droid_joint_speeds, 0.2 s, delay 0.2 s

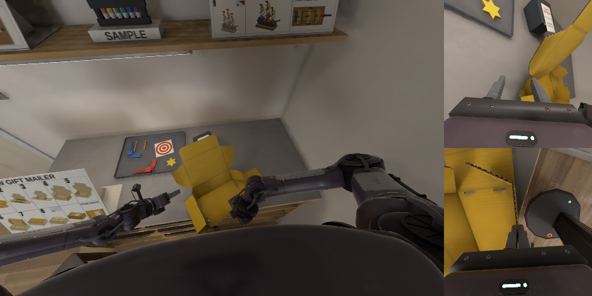R joints 47 41 -102 113 -51 -51 34, 274 -101 854, 15 5 -99, -92 -37 -16, 3. L joints 56 69 -123 111 18 -9 -71, 385 183 899, 53 -52 -67, -6 -81 59, 55. Torso joints 889. Base. Head -9 54. Camera 126 -10 1590, 57 -9 -81, -15 -99 0

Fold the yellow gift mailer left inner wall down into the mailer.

[-0.22, -0.37, 0.24, -0.17, -0.43, -0.23, 0.73, 1.00, 0.00, 0.00, 0.00, 0.00, 0.00, -0.01, 0.00, 0.50, 0.000, 0.000, 0.000, 0.00, 0.00, 0.00]
